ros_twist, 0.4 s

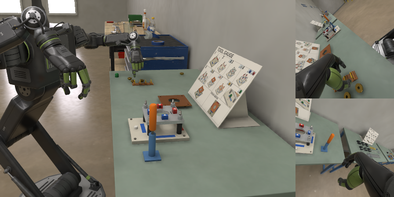R 428 -330 246, 0 0 -100, 100 -8 0, 41, tips 15 19 124, 24 75 125, 6 75 126, -10 40 66, -21 39 60. L 266 457 71, 0 0 -100, -50 87 0, 25, tips 15 -19 124, 15 -75 126, 6 -44 74, -10 -40 66, -21 -39 59. Base. Camera 883 -916 517, -33 87 -37, 93 36 2

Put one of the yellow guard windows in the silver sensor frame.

right_twist: {linear: {x: 0.000, y: 0.000, z: 0.000}, angular: {x: 0.00, y: 0.00, z: 0.00}}
right_gripper: {position: 0.041}
right_thumb: {thumb_x: 0.000, thumb_y: 0.000, thumb_z: 0.000}
right_index: {index_x: 0.000, index_y: 0.000, index_z: 0.000}
right_middle: {middle_x: 0.000, middle_y: 0.000, middle_z: 0.000}
right_ring: {ring_x: 0.000, ring_y: 0.000, ring_z: 0.000}
right_little: {little_x: 0.000, little_y: 0.000, little_z: 0.000}
left_twist: {linear: {x: 0.009, y: 0.002, z: -0.081}, angular: {x: 0.00, y: 0.00, z: 0.00}}
left_gripper: {position: 0.025}
left_thumb: {thumb_x: 0.000, thumb_y: 0.000, thumb_z: 0.000}
left_index: {index_x: 0.000, index_y: 0.000, index_z: 0.000}
left_middle: {middle_x: 0.000, middle_y: 0.000, middle_z: 0.000}
left_ring: {ring_x: 0.000, ring_y: 0.000, ring_z: 0.000}
left_little: {little_x: 0.000, little_y: 0.000, little_z: 0.000}
cmd_vel: {linear: {x: 0.000, y: 0.000}, angular: {z: 0.000}}
